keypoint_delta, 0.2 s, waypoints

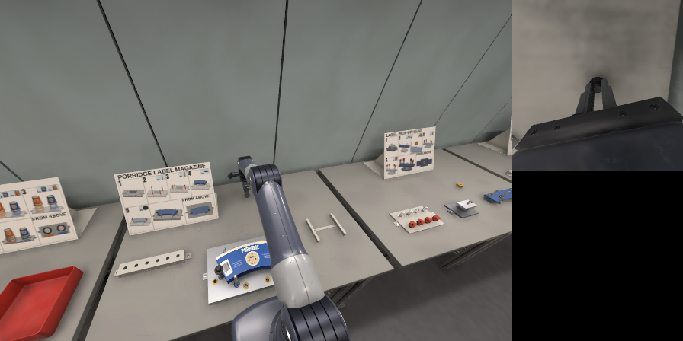R -54 738 693, 0 100 0, -26 0 97, 16. Base. Head -14 39. Camera 1623, 0 63 78, 100 0 0

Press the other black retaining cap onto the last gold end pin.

R503472494498501517504501485 B500500500
